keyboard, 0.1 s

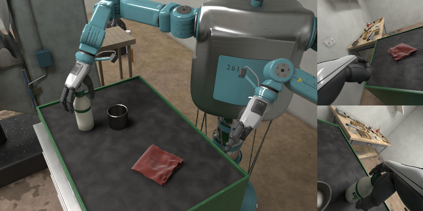R -261 577 776, 0 100 0, -58 0 -81, 80, tips 15 -1 124, 21 94 125, 4 95 125. L 233 587 618, -24 97 10, 39 0 92, 0, tips 33 -78 95, 29 -110 121, 5 -40 64. Camera 687, 0 61 80, 100 0 0

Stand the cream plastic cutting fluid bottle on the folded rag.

R> x1
